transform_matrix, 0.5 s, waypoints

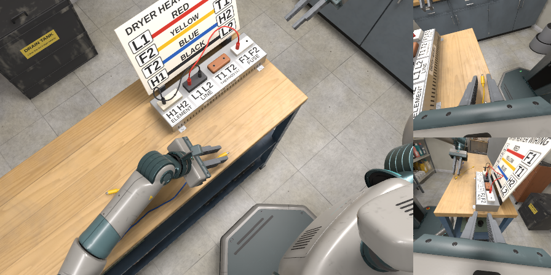R 589 -461 108, 15 83 -53, 98 -18 0, 28. L 440 1 40, -15 -69 -71, -98 21 0, 26. Base. Camera 248 229 1008, 25 -23 -94, -68 -73 0
right matrix: 0.097 0.984 0.152 0.589 0.521 -0.181 0.834 -0.461 0.848 -0.002 -0.530 0.108; gripper: 0.028
left matrix: -0.146 -0.978 -0.152 0.440 -0.693 0.211 -0.689 0.001 0.705 0.005 -0.709 0.040; gripper: 0.026
base: 0.000 0.000 0.000

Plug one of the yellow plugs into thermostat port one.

right matrix: 0.094 0.984 0.152 0.590 0.524 -0.179 0.833 -0.460 0.846 0.001 -0.533 0.107
left matrix: -0.146 -0.978 -0.152 0.438 -0.694 0.210 -0.689 -0.003 0.706 0.005 -0.709 0.019
base: 0.000 0.000 -0.001
